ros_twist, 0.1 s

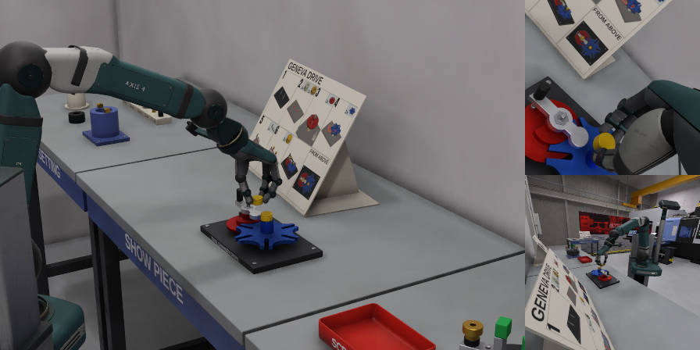R 430 -355 111, -1 0 -100, 71 -71 0, 16, tips 16 30 124, 24 61 125, 6 61 125. Base. Camera -1175 -790 762, 91 24 -34, 25 -97 -1

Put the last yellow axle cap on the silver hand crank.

twist: {linear: {x: 0.120, y: 0.080, z: -0.030}, angular: {x: 0.01, y: -0.04, z: 0.28}}
gripper: {position: 0.001}
thumb: {thumb_x: 0.000, thumb_y: 0.000, thumb_z: 0.000}
index: {index_x: 0.000, index_y: 0.000, index_z: 0.000}
middle: {middle_x: 0.000, middle_y: 0.000, middle_z: 0.000}
cmd_vel: {linear: {x: 0.000, y: 0.000}, angular: {z: 0.00}}
